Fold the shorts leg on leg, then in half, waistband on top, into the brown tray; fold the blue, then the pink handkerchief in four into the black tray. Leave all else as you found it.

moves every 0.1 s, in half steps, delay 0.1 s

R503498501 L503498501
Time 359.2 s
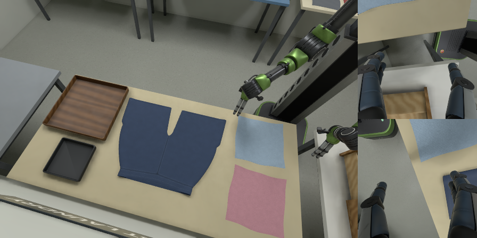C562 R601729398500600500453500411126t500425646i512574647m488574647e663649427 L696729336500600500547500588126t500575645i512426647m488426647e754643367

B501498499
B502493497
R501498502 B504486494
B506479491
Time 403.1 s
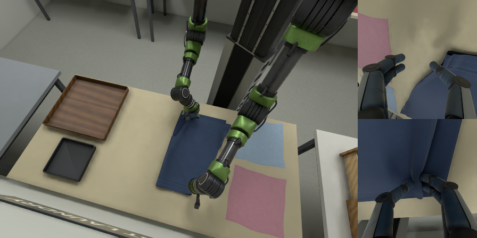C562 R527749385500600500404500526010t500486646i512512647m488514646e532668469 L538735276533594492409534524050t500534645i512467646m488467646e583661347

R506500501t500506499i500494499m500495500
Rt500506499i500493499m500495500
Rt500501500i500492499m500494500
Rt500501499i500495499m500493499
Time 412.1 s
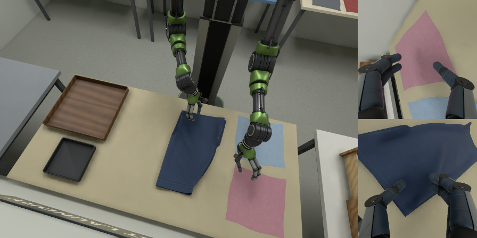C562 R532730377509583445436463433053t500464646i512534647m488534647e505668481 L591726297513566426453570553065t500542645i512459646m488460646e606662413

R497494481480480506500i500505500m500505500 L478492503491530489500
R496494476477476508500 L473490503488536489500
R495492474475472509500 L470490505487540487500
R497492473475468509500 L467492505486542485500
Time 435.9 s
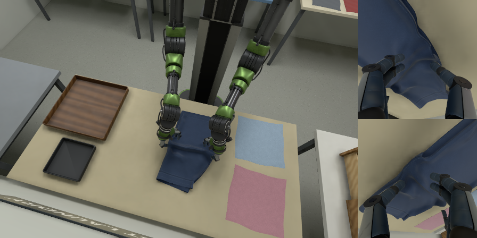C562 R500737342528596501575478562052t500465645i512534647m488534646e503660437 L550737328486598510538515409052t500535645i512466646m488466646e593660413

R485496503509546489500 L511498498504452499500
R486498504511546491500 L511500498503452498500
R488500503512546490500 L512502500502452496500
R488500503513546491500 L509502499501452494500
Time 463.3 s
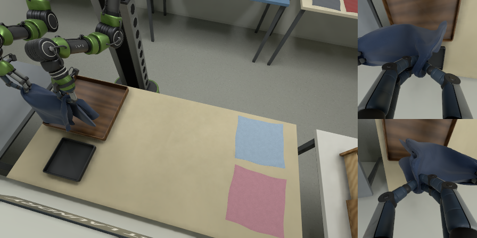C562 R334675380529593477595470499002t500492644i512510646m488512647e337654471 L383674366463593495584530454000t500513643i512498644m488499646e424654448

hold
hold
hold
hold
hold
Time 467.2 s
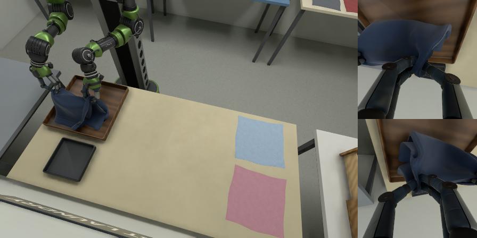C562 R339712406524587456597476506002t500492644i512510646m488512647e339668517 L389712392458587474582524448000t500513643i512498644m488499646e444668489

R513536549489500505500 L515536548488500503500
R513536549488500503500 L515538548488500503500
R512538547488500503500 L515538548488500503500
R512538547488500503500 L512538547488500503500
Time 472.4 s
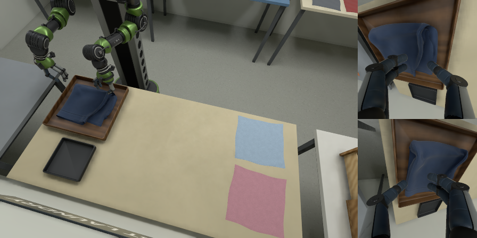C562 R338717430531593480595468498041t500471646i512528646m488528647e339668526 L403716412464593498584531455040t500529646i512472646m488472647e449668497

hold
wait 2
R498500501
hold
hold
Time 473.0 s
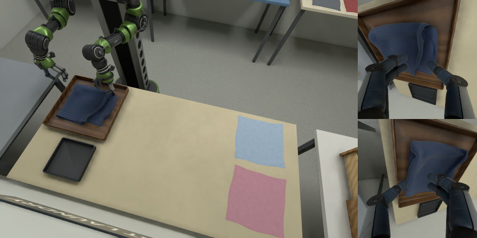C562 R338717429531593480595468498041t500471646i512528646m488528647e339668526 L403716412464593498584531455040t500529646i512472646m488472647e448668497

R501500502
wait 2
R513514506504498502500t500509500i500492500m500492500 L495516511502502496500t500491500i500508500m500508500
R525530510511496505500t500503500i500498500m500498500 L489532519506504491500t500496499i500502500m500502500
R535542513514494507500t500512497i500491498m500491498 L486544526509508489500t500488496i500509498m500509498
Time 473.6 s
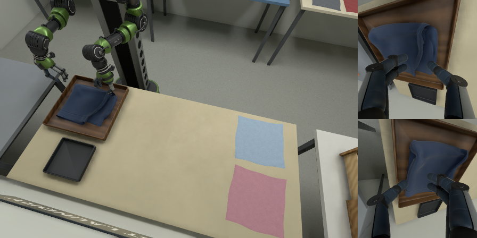C562 R338717430531593481595468498037t500473646i512527646m488526647e339668526 L402717412465594498584531455037t500527646i512473646m488473647e448668496

R538546514516494506500t500505500i500495500m500495500 L483548528511508488500t500495500i500505500m500505500
R538546514516494506500 L483550528511508488500t500497501
R538548514516494506500t500501501i500497501m500497501 L483550528510508486500t500499502i500503501m500503501
R539548515516494506500t500504498i500497499m500497499 L483550528510508486500t500496499i500503499m500503499
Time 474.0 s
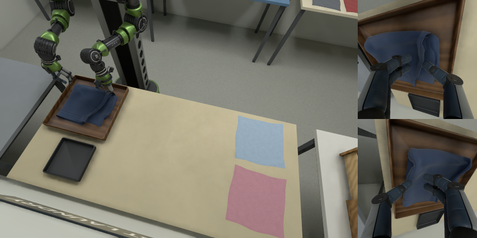C562 R344725432528596490596472498022t500481645i512520646m488520646e339668523 L400724416471596505584528454022t500519645i512480646m488480646e448668495

R536546515516494506500t500514495i500490497m500489497 L484548527510508486500t500486495i500510497m500511497
R528536510t500503499i500498499m500497499 L488540522t500497499i500502500m500502500
R514528507t500505499i500495499m500495499 L494530513t500495498i500505499m500505499
R505528504503498501500t500492503i500503502m500504502 L499528506t500508503i500497502m500496502
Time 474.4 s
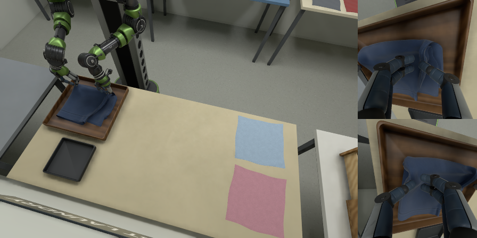C562 R349732434524597499597476499007t500489642i512514645m488513645e340668519 L397732420479597511584524451006t500510643i512486645m488487645e446668492

R501530502i500503502 L499530503
R501534502t500494502 L501534502
R500536500 L501536502
R500538500m500501500 L501538502i500499500m500499500
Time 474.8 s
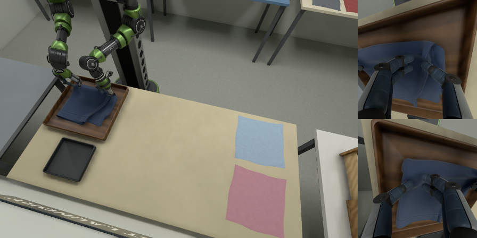C562 R350737434524597500597476500017t500483645i512516646m488516647e340668518 L397737421479597512584524451016t500517645i512484647m488484647e446668492

R501538502 L501538502
R499532503 L501532502
R499524503 L501524502
R499514503
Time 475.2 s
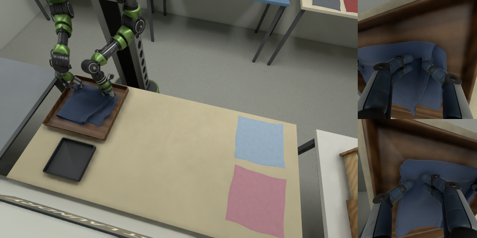C562 R350744434524597500597476500017t500482645i512516647m488517647e340668517 L397744421479597512584524451017t500518645i512483647m488483647e445668491

hold
hold
hold
R501494502t500495501i500505500m500505500 L499496503t500505500i500496500m500496500
R501486502t500489501i500508500m500508500 L499488503t500511500i500490500m500492500
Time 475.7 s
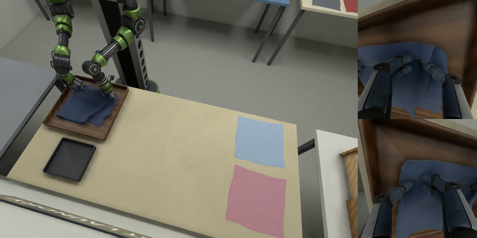C562 R350745434524597500597476500018t500482645i512517647m488517647e340668517 L397745421479597512584524451018t500518645i512483647m488483647e445668490

R501476502t500489500 L499476503t500511500
R501464502t500492500 L501466502t500509500i500495500
R501454502t500499500m500502500 L501454502t500502500i500499500
R501448502t500502500 L501448502500502500500t500498500
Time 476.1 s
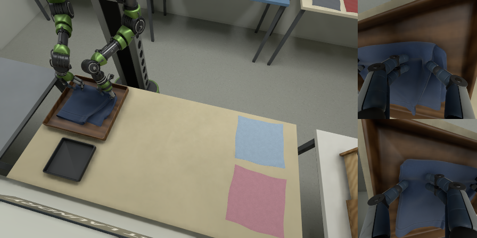C562 R350742434524597500597476500036t500472646i512524647m488524647e340668518 L397742421479597512584524451037t500529645i512474647m488476647e445668491

R498454501499496498500 L500454500501506502500
R496462498498490497500 L499464496501510502500
R494466494498482497500 L499466491501518504500t500499500
R493464490497474495500 L497464488499524506500t500499500
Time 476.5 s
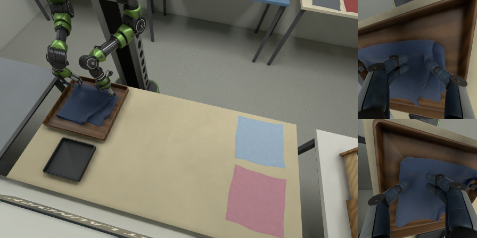C562 R350735434525597500597475502035t500473646i512525647m488525647e340668519 L397735421479597513582525449035t500527645i512474647m488475647e446668492

R492460488497470495500 L497460488499530506500
R492458488495468496500 L497458488499534506500
R491458489495466496500 L497458488499534506500
R491458489493466497500 L498458487496534505500
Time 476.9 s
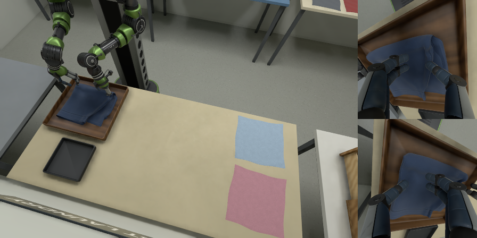C562 R348729432527596502595473517035t500473646i512525647m488525647e339668519 L397729419478596516573527437034t500526645i512474647m488475647e446668492

R491458489494464499500 L498458487495536503500
R491458489493464500500 L497458488494536502500
R492456488492464503500 L497456488494536502500
R492456488492464503500 L497456488494536502500
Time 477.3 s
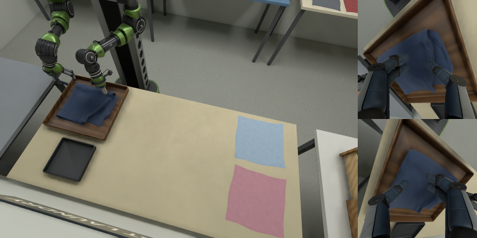C562 R347722430527596505589473536035t500473646i512525647m488525647e339668519 L396722416479596518558527423034t500526645i512474647m488475647e446668491

R493456490493464504500 L497458488491538501500
R492458488492462506500 L497458488490538499500
R493458490493462507500 L497458488489538498500
R493458490491462508500 L497456488489538498500
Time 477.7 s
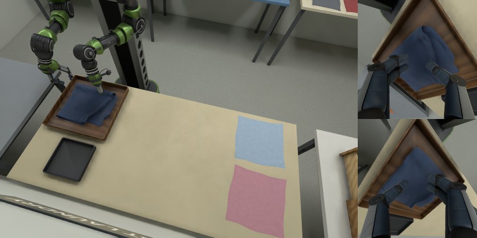C562 R345715428524597506580476555035t500473646i512525647m488525647e339668519 L396715414483597518541523412034t500526645i512474647m488475647e445668491

R493456490491462508500 L497458488489538498500
R493456490491462508500 L495458489488538496500
R493456490491462511500 L495458489488538496500
R492458491492462513500 L495456489487538494500
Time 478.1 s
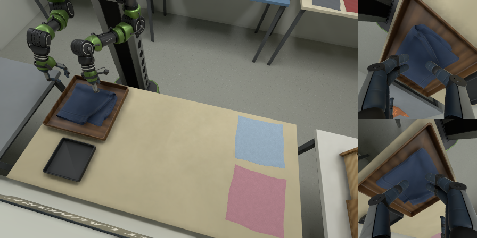C562 R344708426518598507567483572035t500473646i512525647m488525647e339668519 L395709412488598515521517404034t500526645i512474647m488475647e445668491

R493458490490462514500 L497456488487540494500
R493458490490462514500 L497456488484540494500
R493456490490462514500 L498458489484538494500
R493458490491462515500 L496458491483536492500
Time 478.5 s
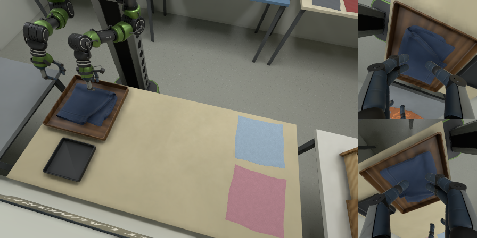C562 R343702424510599504551491585035t500473646i512525647m488525647e339668519 L395702409494599509500509400034t500526645i512474647m488475647e445668490

R494464492490468514500 L497464492486530493500
R497472495493476512500 L497472495488524493500
R497482499496486508500
L500492500497508499500
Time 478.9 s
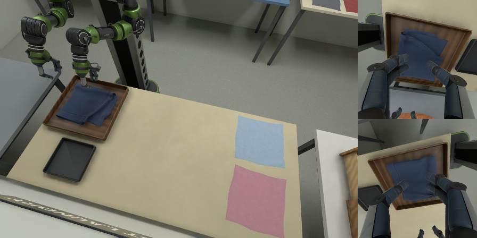C562 R341696422501600501535499594035t500473646i512525647m488525647e339668519 L394696407499600502482502402034t500526645i512474647m488475647e445668491

hold
hold
R501500502 L501498502
hold
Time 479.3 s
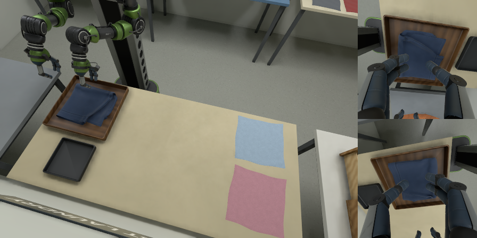C562 R341694422500600500532500595035t500473646i512525647m488525647e339668520 L394695407500600500478500402034t500526645i512474647m488475647e445668491

hold
B500503500
B500508500
B500513500
B500517500
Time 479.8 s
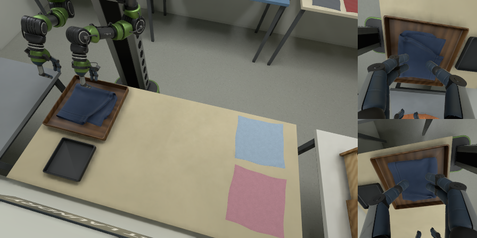C562 R342695422500600500532500595035t500473646i512525647m488525647e341668519 L395695407500600500478500402034t500526645i512474647m488475647e446668490

B499521500
B499525500
B500529500
B500533500
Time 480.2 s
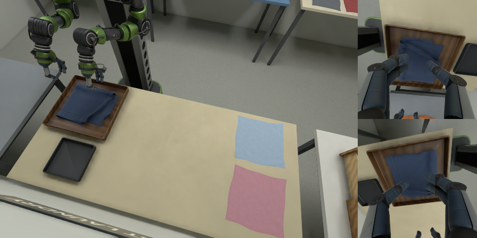C562 R351695420500600500532500595035t500473646i512525647m488525647e349668517 L404695405500600501478500402034t500526645i512474647m488475647e455668488

B499537500
B499541500
B500545500
B500548500
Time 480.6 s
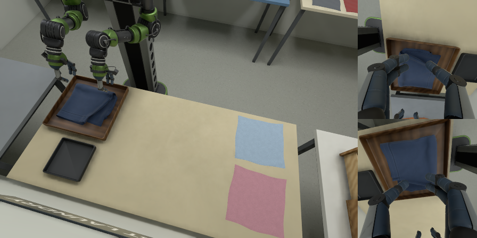C562 R366695416500600500532500595035t500473646i512525647m488525647e364668513 L418695401500600501478501402034t500526645i512474647m488475647e470668484

B499551500
B499554501
B499557501
B499559500
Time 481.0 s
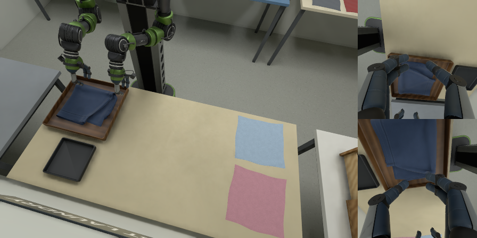C562 R387695410500600500532500595035t500473646i512525647m488525647e385668508 L440695395500600501478501402034t500526645i512474647m488475647e491668479

B499562500
B499564500
B499566500
B499568500
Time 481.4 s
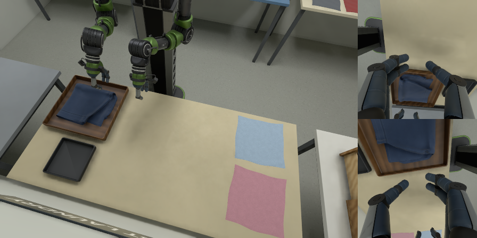C562 R413695404500600500532500595035t500473646i512525647m488525647e411668501 L465695389500600501478500402034t500526645i512474647m488475647e516668473

B499570500
B499571500
B499572500
B499573501
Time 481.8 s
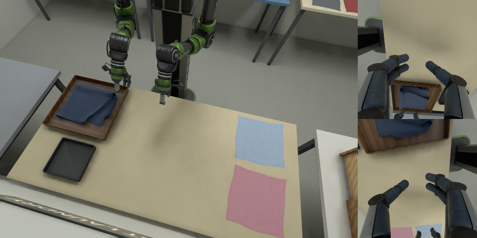C562 R441695397500600500532500595035t500473646i512525647m488525647e440668494 L494695382500600501478500402034t500526645i512474647m488475647e545668465

B498573501
B498573500
B499574500
B499574500
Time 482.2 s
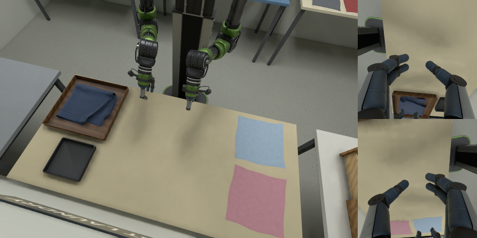C562 R472695389500600500532500595035t500473646i512525647m488525647e470668487 L525695374500600501479501402034t500526645i512474647m488475647e576668458

B499573500
B499572500
B499571501
B499570500
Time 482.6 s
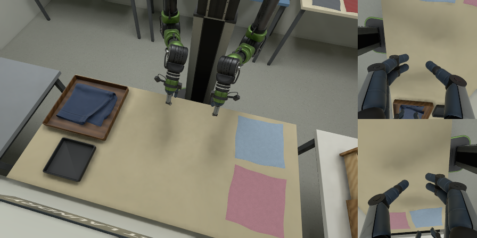C562 R503695381499600500532500595035t500473646i512525647m488525647e501668479 L556695367500600501479500402034t500526645i512474647m488475647e606668450

B499569500
B499567500
B499565501
B499563500
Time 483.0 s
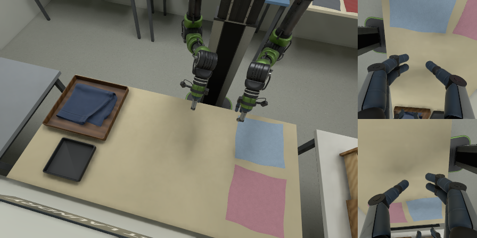C562 R532695374499600500532500595035t500473646i512525647m488525647e529668472 L585695359500600501479500402034t500526645i512474647m488475647e635668443

B499560500
B499557500
B499555500
B499552500
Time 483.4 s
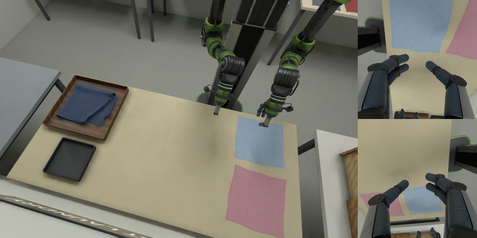C562 R557695368499600500531500595035t500473646i512525647m488525647e555668465 L610695353500600501479500402034t500526645i512474647m488475647e660668437

B499549500
B500545500
B500542500
B500538501
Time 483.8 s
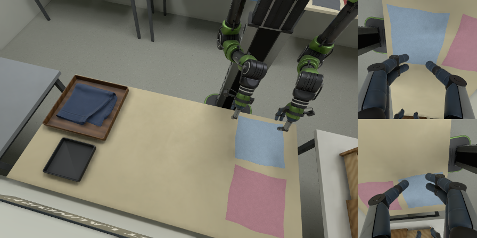C562 R578695363499600500531500595035t500473646i512525647m488525647e575668460 L631695348499600501479500402034t500526645i512474647m488475647e681668432

B499535501
B499531500
B499526500
B500522500
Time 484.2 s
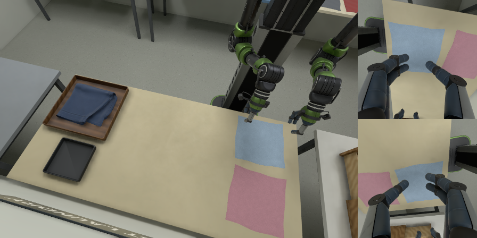C562 R593695359499600500531500595035t500473646i512525647m488525647e590668456 L646695344500600501479501402034t500526645i512474647m488475647e696668428

B500518500
B500514500
B500510500
B500506500
